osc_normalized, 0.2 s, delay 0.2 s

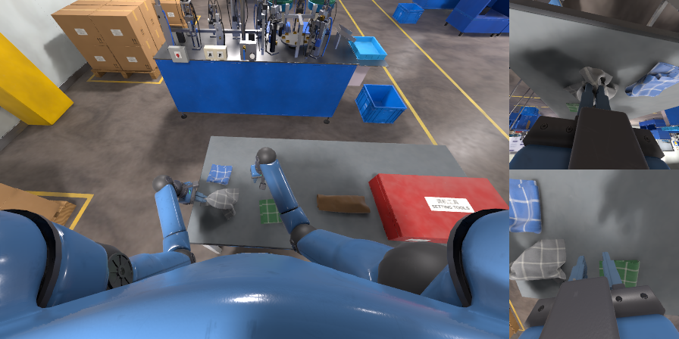R 510 -21 932, 10 10 -99, 18 -98 -8, 32. L 427 259 875, 6 -50 -86, 100 -3 9, 9. Base. Head 0 58. Camera 99 0 1682, 53 0 -85, 0 -100 0

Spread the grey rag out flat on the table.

[-0.007, 0.089, -0.032, -0.028, -0.001, 0.220, 0.33, 0.000, 0.000, 0.000, 0.000, 0.000, 0.000, 0.85, 0.000, 0.000, 0.000, 0.000, 0.000]
